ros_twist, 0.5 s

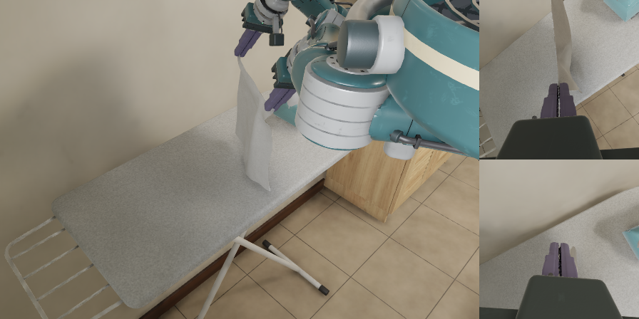R 371 -382 1152, 40 -39 -83, -91 -27 -31, 1. L 303 -146 1152, 32 -46 -83, -94 -26 -21, 2. Camera 352 525 1583, 2 -76 -65, -100 -2 0

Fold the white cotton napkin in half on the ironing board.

right_twist: {linear: {x: 0.031, y: 0.009, z: -0.027}, angular: {x: 0.00, y: 0.00, z: 0.00}}
right_gripper: {position: 0.000}
left_twist: {linear: {x: 0.031, y: 0.009, z: -0.028}, angular: {x: 0.01, y: -0.02, z: 0.00}}
left_gripper: {position: 0.000}
